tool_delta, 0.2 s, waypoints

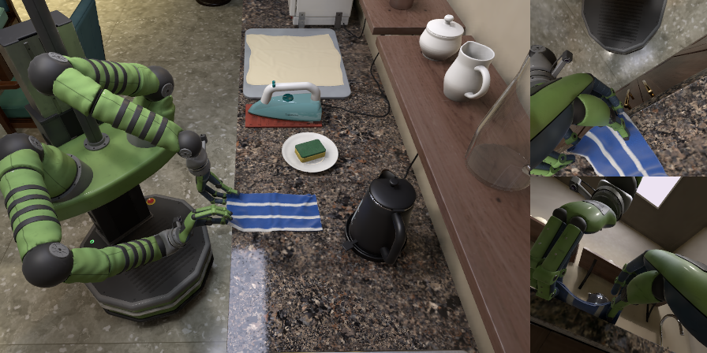R -104 960 657, 100 0 6, 0 -100 0, 25, tips 15 21 147, 23 62 143, 6 61 144. L -97 970 763, 79 62 -4, 62 -79 4, 17, tips 15 -28 147, 23 -59 143, 6 -60 143. Camera 991, 1 76 65, 100 -1 0

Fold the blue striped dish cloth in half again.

R499496501500500500493t500505500i500496500m500495500 L500498500500500500494t500497500i500503500m500502500
